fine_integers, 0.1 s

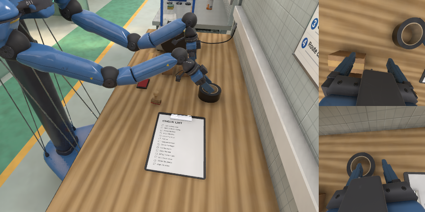R 835 12 101, 70 12 -71, 16 -99 0, 58. L 748 204 121, 21 0 -98, -2 -100 0, 94. Camera 722 -802 672, -12 73 -67, 99 17 1
83455,1159,10114,-28367,-2304,-11727,5800,74791,20398,12094,31243,-257,3259,9400

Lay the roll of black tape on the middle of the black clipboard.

83403,1146,9258,-28360,-2308,-11737,5800,74740,20385,11242,31244,-257,3259,9400
